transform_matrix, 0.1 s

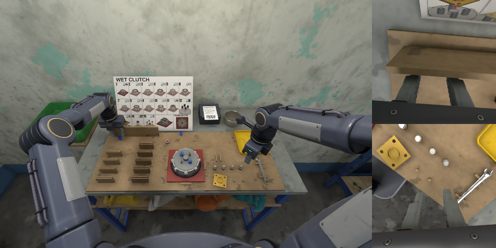R 407 -255 164, 0 0 -100, 70 -71 0, 25. L 629 348 55, 0 0 -100, -1 -100 0, 36. Base. Camera 54 -1 723, 70 -1 -72, -1 -100 0
right matrix: 0.713 0.701 0.005 0.407 0.701 -0.713 0.002 -0.255 0.005 0.002 -1.000 0.164; gripper: 0.025
left matrix: 1.000 -0.013 -0.001 0.629 -0.013 -1.000 0.001 0.348 -0.001 -0.001 -1.000 0.055; gripper: 0.036
base: 0.000 0.000 0.000

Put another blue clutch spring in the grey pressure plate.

right matrix: 0.713 0.701 0.005 0.407 0.701 -0.713 0.001 -0.255 0.004 0.003 -1.000 0.164
left matrix: 1.000 -0.012 -0.001 0.629 -0.012 -1.000 0.001 0.346 -0.001 -0.001 -1.000 0.041
